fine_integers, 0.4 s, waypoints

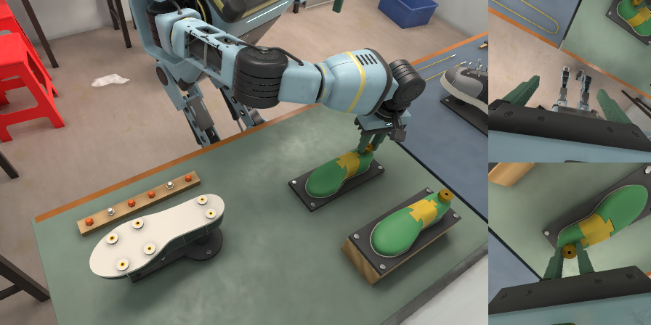R 592 -44 90, 0 0 -100, -54 -84 0, 25. L 342 129 322, 0 0 -100, 0 -100 0, 110. Base. Camera 735 -699 738, -40 47 -79, 72 70 5
59203,-4401,8963,-30158,8777,4,2503,34226,12905,32207,31402,5,10,11000,0,0,0

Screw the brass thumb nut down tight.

59160,-4455,8966,-22567,21848,-1,0,34222,12892,32212,31402,5,11,11000,-9,-14,-1
